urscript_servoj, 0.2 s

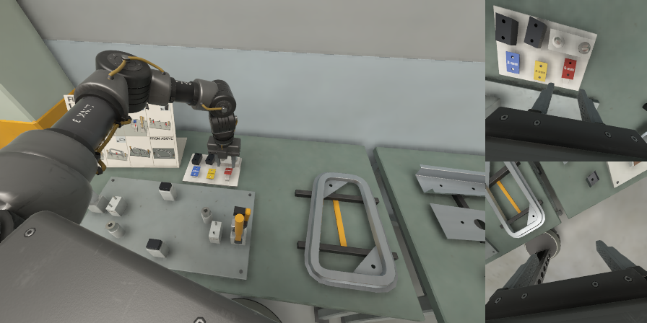R joints -6 128 10 130 -65 30 143, 343 -456 401, 0 0 -100, 0 -100 0, 110. L joints 88 29 -114 81 -65 2 -23, 569 279 100, -1 0 -100, 26 -97 0, 46. Torso joints 827. Base. Head 22 50. Camera 121 29 718, 60 24 -77, 38 -93 0
servoj([-0.0996, 2.2408, 0.1785, 2.2724, -1.1321, 0.5214, 2.4880]) # right
rq_move(0) # right
servoj([1.5304, 0.5144, -1.9969, 1.4073, -1.1277, 0.0413, -0.3970]) # left
rq_move(148) # left
set_torso([0.827])
set_base([0.000, 0.000, 0.0000])
set_head([0.3857, 0.8713])

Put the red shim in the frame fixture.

servoj([1.4896, 0.5022, -2.0043, 1.3684, -1.0937, 0.0245, -0.4205]) # left
set_base([0.000, 0.000, -0.0004])
set_head([0.3835, 0.8713])
